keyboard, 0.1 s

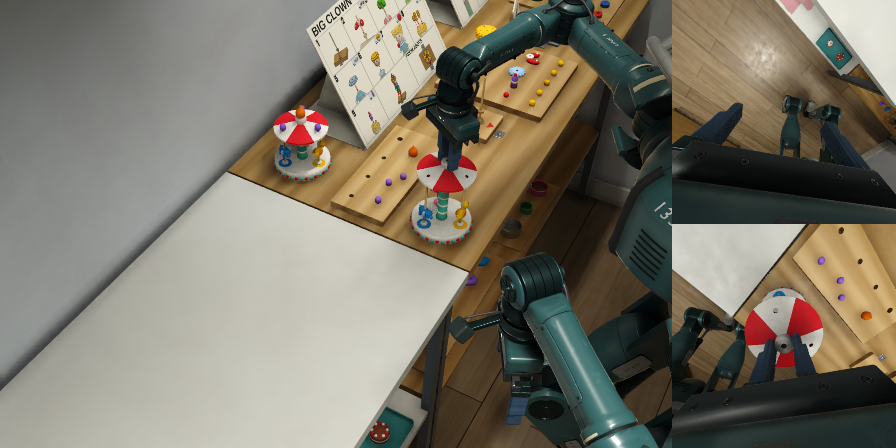R 204 1088 1260, 0 100 0, -45 0 89, 23. L 233 1018 708, 0 100 0, 4 0 100, 110. Base. Camera 1261, -1 71 71, 100 1 0

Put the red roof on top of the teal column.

R> f3 x23
